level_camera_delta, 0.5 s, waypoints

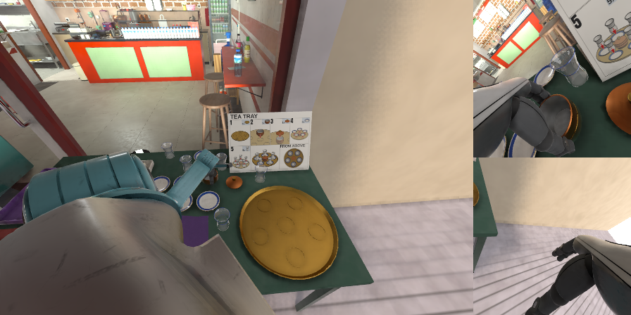R 446 462 -86, 0 100 0, 79 0 62, 96, tips 15 -12 123, 21 106 124, 4 106 125. L -131 626 563, 0 100 0, 36 0 -93, 73, tips 16 -3 125, 21 -91 125, 4 -90 125. Base. Head 52 42. Camera 673, 0 67 74, 100 0 0

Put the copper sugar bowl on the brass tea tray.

R500500500 L520432488500509499485t501486500i500509500m500504500 B500500500
